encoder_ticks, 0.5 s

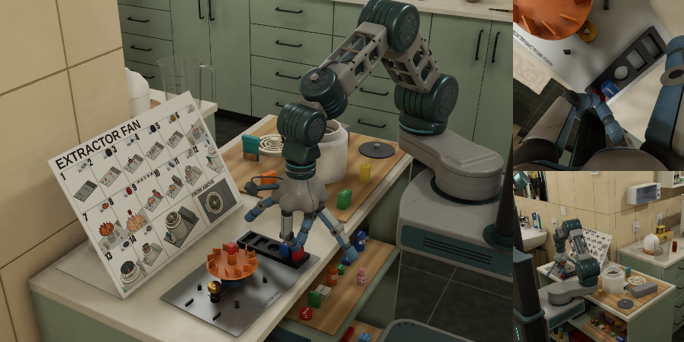R joints 32 -108 34 91 0 54 170, 310 332 56, 0 1 -100, -8 -100 -1, 0, tips 0 -10 158, 123 0 138, 0 6 155, -123 0 138. Torso joints 523. Base. Camera -175 1287 797, 46 -75 -47, -86 -51 -1
2417,823,2435,3083,2045,2667,3982,0,0,-10,158,123,0,138,0,6,155,-123,0,138,523,0,0,2048

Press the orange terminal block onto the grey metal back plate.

2417,825,2412,3086,2045,2695,3974,0,0,-9,157,125,0,136,0,3,153,-125,0,136,523,0,0,2048
